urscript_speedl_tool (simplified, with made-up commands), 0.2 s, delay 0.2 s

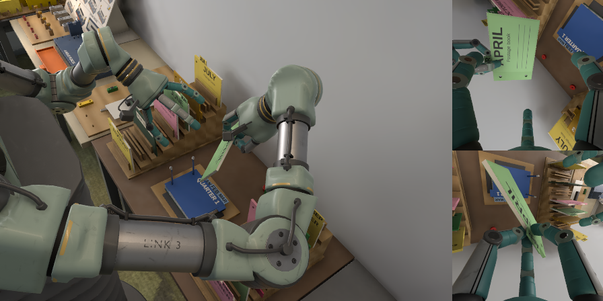R 55 588 593, -36 86 36, -12 -43 90, 0, tips 0 -6 145, 10 7 147, -5 2 146. L -62 588 638, 74 65 -20, -68 72 -18, 138, tips 0 77 147, 67 -39 146, -66 -38 146. Base. Camera 870, 4 73 68, 100 -5 0

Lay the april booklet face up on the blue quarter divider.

right: speedl(in_tool([0.000, -0.001, 0.001, -0.02, 0.00, 0.02]), a=5)
right: rq_move(202)
right: set_thumb([0.000, 0.000, 0.000])
right: set_index([0.000, 0.000, 0.000])
right: set_middle([0.000, 0.000, 0.000])
left: speedl(in_tool([0.000, -0.003, 0.076, 0.12, 0.11, 0.14]), a=5)
left: rq_move(7)
left: set_thumb([0.000, 0.000, 0.000])
left: set_index([0.000, 0.000, 0.000])
left: set_middle([0.000, 0.000, 0.000])
set_base([0.000, 0.000, 0.00])
